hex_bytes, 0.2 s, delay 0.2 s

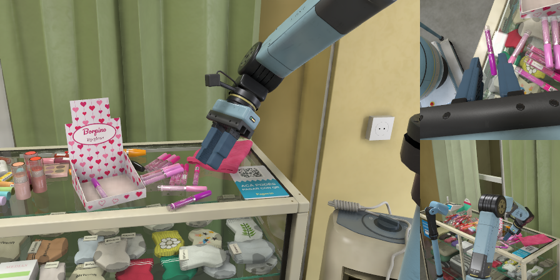R 4 261 640, -49 77 -40, -63 0 77, 25. Camera 1324, 1 33 95, 100 -3 0

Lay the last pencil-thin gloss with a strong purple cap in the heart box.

8008019958148047ECBC6
